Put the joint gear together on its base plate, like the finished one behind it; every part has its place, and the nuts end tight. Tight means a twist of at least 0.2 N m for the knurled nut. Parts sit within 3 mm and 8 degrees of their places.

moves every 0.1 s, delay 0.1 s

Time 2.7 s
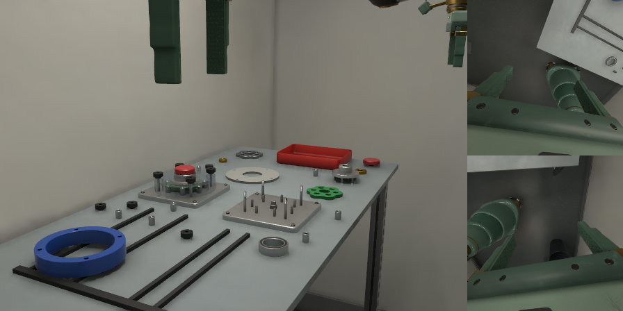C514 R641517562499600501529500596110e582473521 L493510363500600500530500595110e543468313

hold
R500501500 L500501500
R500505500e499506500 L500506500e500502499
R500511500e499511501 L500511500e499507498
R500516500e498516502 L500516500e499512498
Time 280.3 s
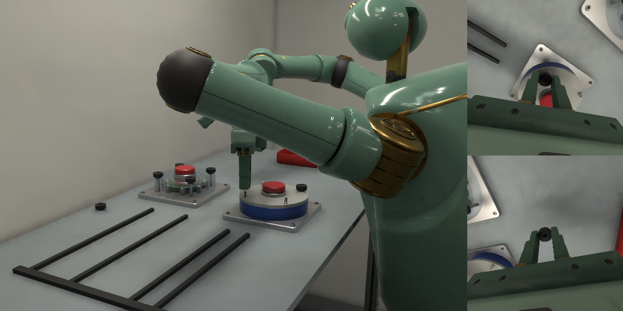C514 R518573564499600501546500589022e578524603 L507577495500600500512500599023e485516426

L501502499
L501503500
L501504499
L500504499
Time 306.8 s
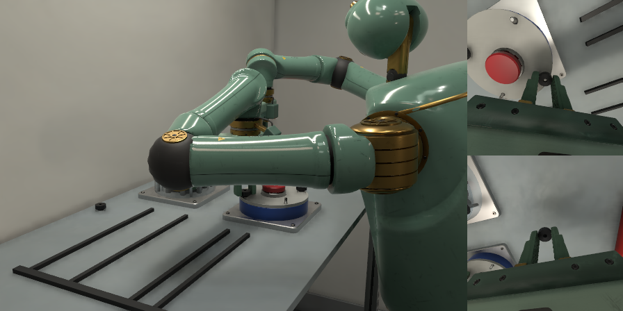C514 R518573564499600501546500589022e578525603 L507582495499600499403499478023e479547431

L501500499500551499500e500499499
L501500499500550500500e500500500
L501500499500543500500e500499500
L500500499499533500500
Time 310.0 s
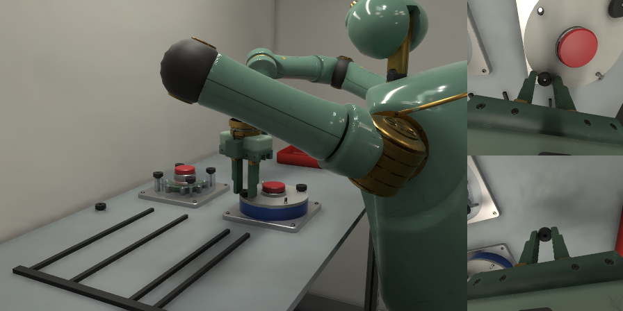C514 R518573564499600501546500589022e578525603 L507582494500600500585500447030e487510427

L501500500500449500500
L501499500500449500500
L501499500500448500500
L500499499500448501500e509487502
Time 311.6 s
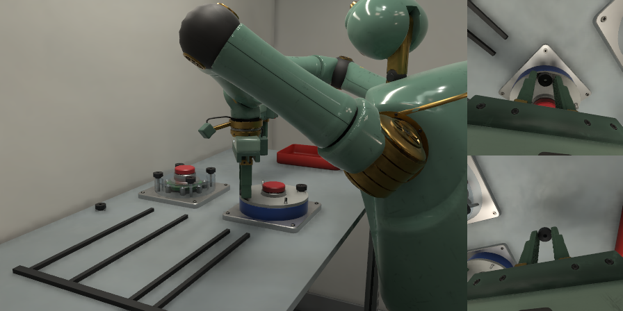C514 R518573564499600501546500589022e578525603 L507582495500600500491500600023e493500429

hold
hold
L500500499500502500500
L500500499500513500500
L500500499500526500500
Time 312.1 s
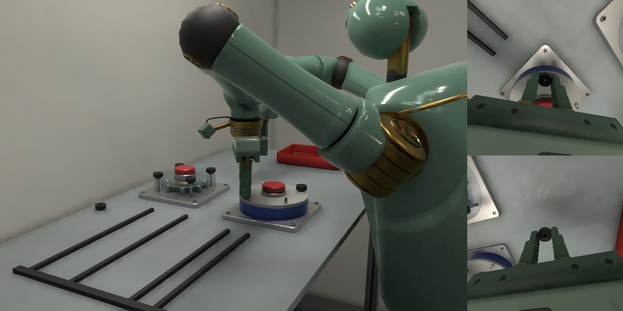C514 R518573564499600501546500589022e578525603 L507582495500600500499500600023e492501428

L500500499500538500500
L500500500500547500500
L500500500500552500500
L501500500500552500500
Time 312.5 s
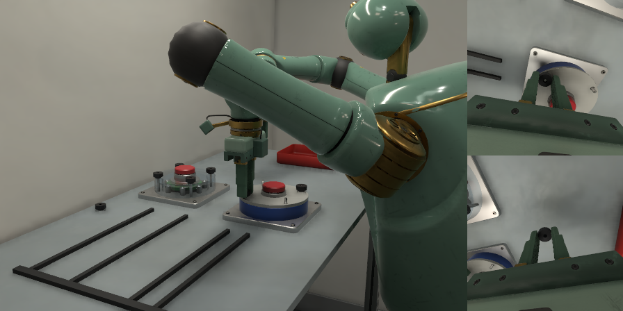C514 R518573564499600501546500589022e578525603 L507582494500600500560500580023e488509427

L501500500500551500500
L501499500500552500500
L501499500500552500500
L501499500500551499500
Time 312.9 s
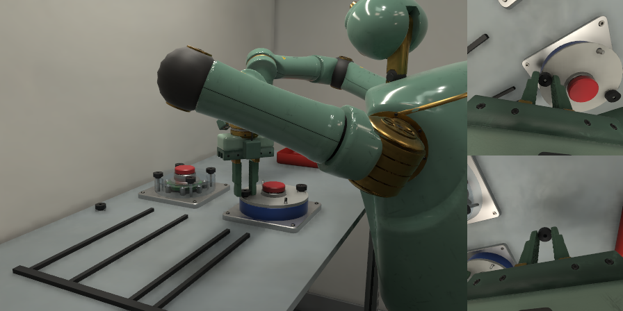C514 R518573564499600501546500589022e578525603 L507582494500600500599500516023e484517427

L501499500500551499500
L501499500500551500500
L501499500500552500500
L501499500500551500500e495523502
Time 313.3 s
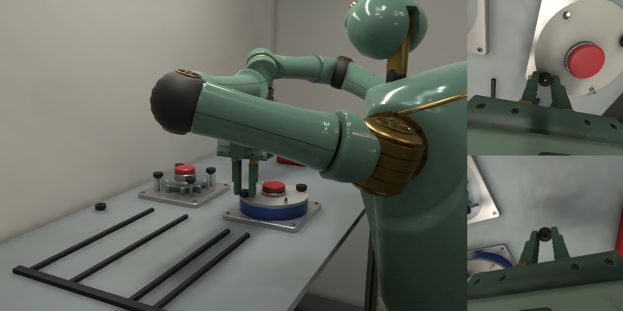C514 R518573564499600501546500589022e578525603 L507582494500600500582500443023e482525427

L501499500500552499500
L501499500500552499500
L501500500500552500500
L501500500500552500500
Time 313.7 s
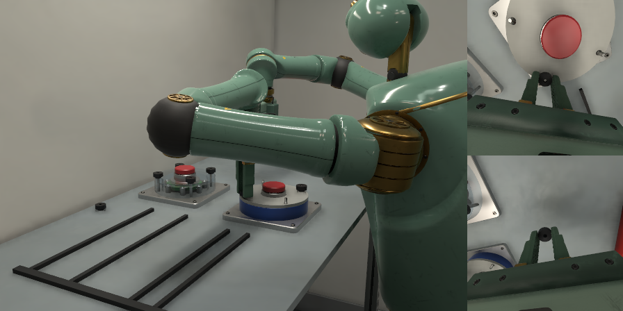C514 R518573564499600501546500589022e578524603 L506582494500600499520499402023e480535428

L501500500500551500500e498522504
L501500499500552499500
L501500500500551499500
L501500500500552499500
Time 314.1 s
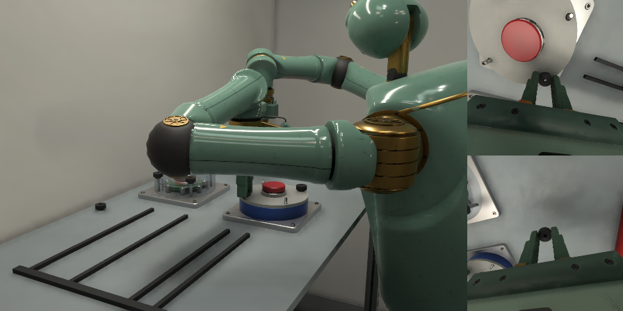C514 R518573564499600501546500589022e578524603 L506582495500600499446499416023e479543430

L501500500500552500500
L501500500500552500500e500507502
L501500500500551500500e500501500
L501500499500552499500e499500499
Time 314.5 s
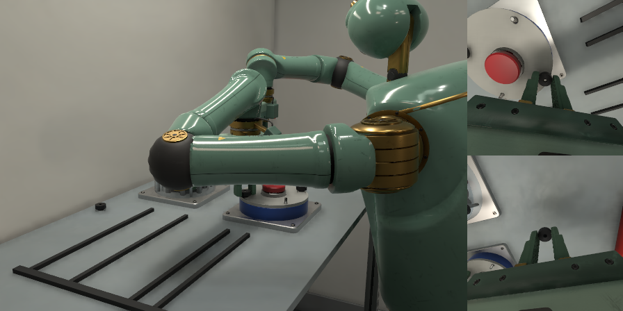C514 R518573564499600501546500589022e578524603 L507582495500600499403499476023e480547431

L501500499500553499500e499500499
L501500499500551500500e500501500
L501500500500542500500e501501500
L501500500500534500500
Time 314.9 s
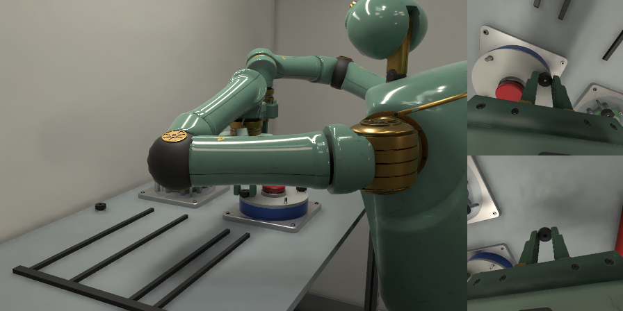C514 R518573564499600501546500589022e578524603 L507582495499600499411500546024e479547431

L501500500500519500500
L501500499500507500500
hold
hold
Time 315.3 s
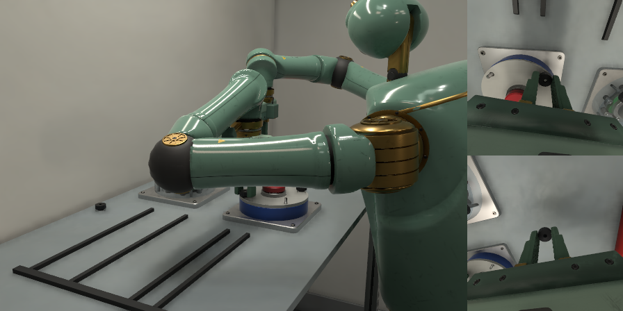C514 R518573564499600501546500589022e578524603 L507582495499600499420500561022e480548431

L501499499500509499500
L501499499500519499500
L501499500500528500500
L501499500500534500500
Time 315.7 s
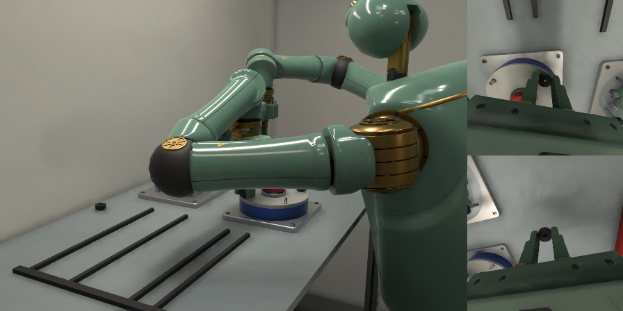C514 R518573564499600501546500589022e578524603 L507582495500600500437500578023e480551432

L501499500500532500500
L501499499500525500500
L501500499500513500500
hold
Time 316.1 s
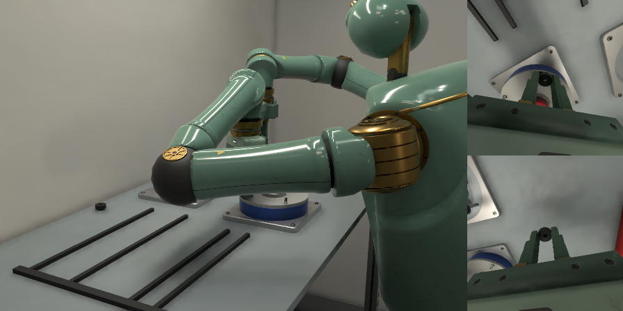C514 R518573564499600501546500589022e578524603 L507582495500600500468500595023e480554433

hold
L501500500499501500514
hold
hold
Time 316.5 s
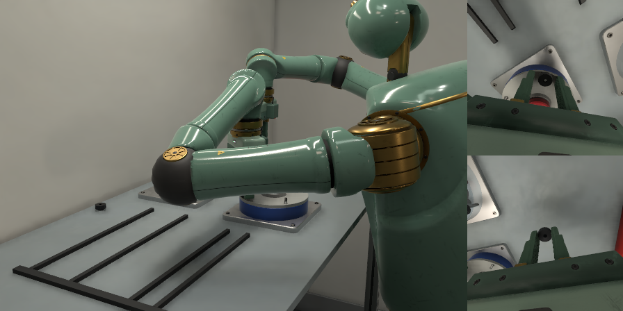C514 R518573564499600501546500589022e578524603 L507582495500600499469501595036e480554433

L500499499
L500498499
L500494499
L501488500
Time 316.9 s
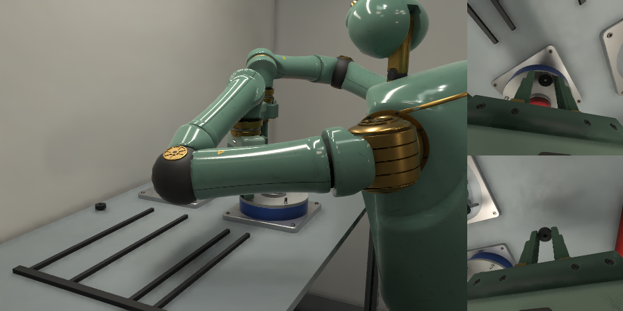C514 R518573564499600501546500589022e578524603 L507581495500600499469501595036e480553433

L501481500
L500475500501499500500
L497474500501492500500
L493477499500483500500
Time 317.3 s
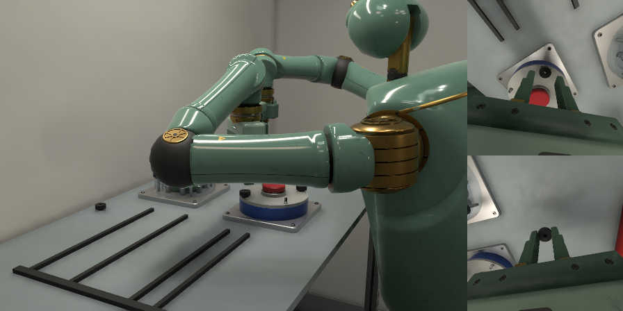C514 R518573564499600501546500589022e578524603 L507572495500600500465500594036e480544433

L489485499500472500500
L487493500500462500500
L486499500500458500500
L485500500500458500500e500490491
